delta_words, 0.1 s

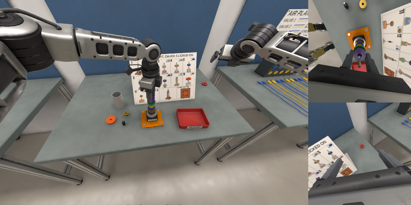R 349 222 495, 22 64 73, 96 0 -30, 110. L -14 333 359, 0 100 0, 32 0 95, 35. Base. Head 0 46. Camera 508, 0 72 70, 100 0 0

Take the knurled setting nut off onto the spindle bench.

L up 13 tipaway 0 close 13 B500500500 E499500
